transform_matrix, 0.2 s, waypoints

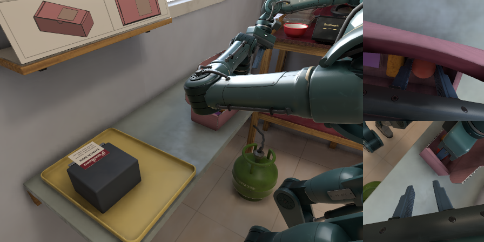R 448 -215 120, -3 53 -85, 47 76 46, 36. L 446 -66 30, 17 0 -99, 4 -100 0, 42. Base. Camera 68 621 475, 54 -61 -58, -76 -65 -2
right matrix: -0.882 0.470 -0.031 0.448 0.384 0.755 0.531 -0.215 0.273 0.457 -0.847 0.120; gripper: 0.036
left matrix: 0.985 0.041 0.168 0.446 0.041 -0.999 0.002 -0.066 0.168 0.005 -0.986 0.030; gripper: 0.042
base: 0.000 0.000 0.000

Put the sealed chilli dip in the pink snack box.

right matrix: -0.885 0.466 -0.024 0.447 0.386 0.760 0.524 -0.214 0.262 0.454 -0.851 0.120
left matrix: 0.985 0.041 0.168 0.446 0.042 -0.999 0.001 -0.065 0.168 0.006 -0.986 0.024; gripper: 0.039
base: 0.000 0.000 0.001
